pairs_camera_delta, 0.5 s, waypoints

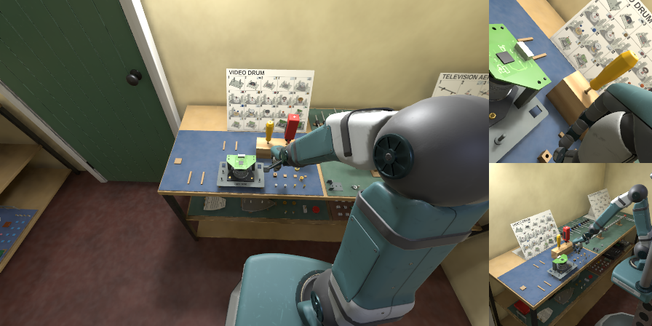R 120 17 765, 1 62 79, -14 -78 61, 0, tips 16 39 122, 17 52 123, 6 43 73. Base. Head 10 53. Camera 729, 0 -60 -80

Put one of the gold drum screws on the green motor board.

position x=+100 y=+56 z=+27 rotation rx=+3.6 ry=+6.9 rz=-8.6 grip=+6 thumb thumb_x=+0 thumb_y=-7 thumb_z=+3 index index_x=-1 index_y=+9 index_z=+3 middle middle_x=+0 middle_y=+0 middle_z=+2 | head pan=-0.2 tilt=+0.0
